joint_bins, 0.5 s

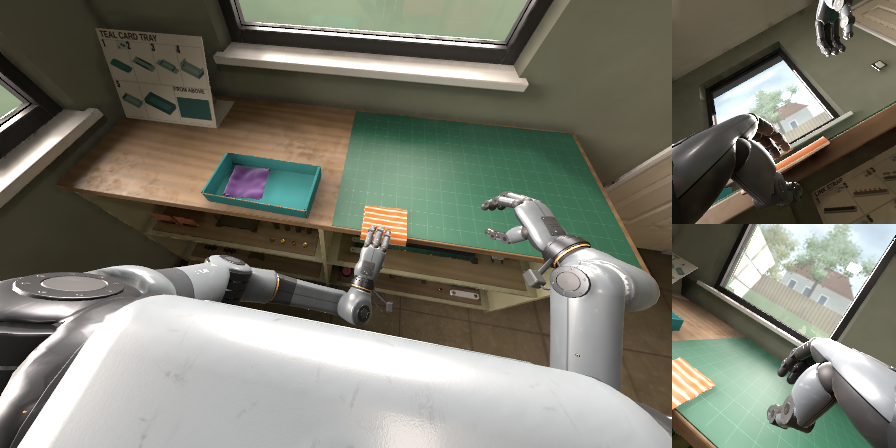R joints -30 21 13 143 49 -50 -10, 446 -299 971, 45 26 -85, 85 16 50, 41, tips 17 18 123, 26 76 125, 6 76 125, -15 76 121. L joints 26 15 -95 65 -81 -87 137, 438 -77 797, 90 -20 -38, -39 0 -92, 47, tips 17 -15 124, 26 -78 125, 6 -78 125, -15 -78 121. Torso joints 683. Base. Head 10 60. Camera 116 11 1421, 49 9 -87, 17 -98 0

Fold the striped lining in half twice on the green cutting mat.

128 128 128 128 128 128 128 109 128 128 128 128 128 128 128 128 128 128 128 128 131 128 130 126 129 131 129 125 128 128 128 128 128 128 128 128 128 128 128 128 128 128 128 128 128 128
